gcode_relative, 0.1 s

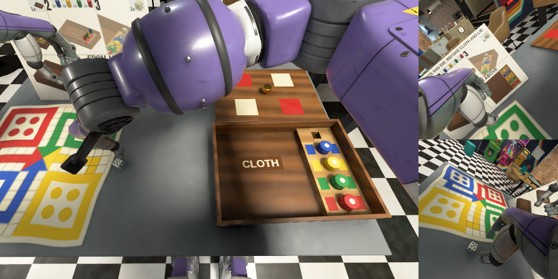R 347 233 83, 0 0 -100, 38 93 0, 22, tips 15 22 124, 15 73 125, 6 44 74, -10 40 66. L 498 328 181, 0 0 -100, -98 17 0, 39, tips 15 -20 124, 21 -74 125, 4 -74 125, -12 -75 122. Base. Head 0 60. Camera 176 1 428, 50 0 -87, 0 -100 0

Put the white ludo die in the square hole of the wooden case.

T1 G91 G1 X-0.4 Y1.0 Z-11.3 A0.0 B-0.3 C-0.1 S21.7
T2 G91 G1 X0.0 Y0.0 Z0.0 A0.0 B0.0 C0.0 S40.0
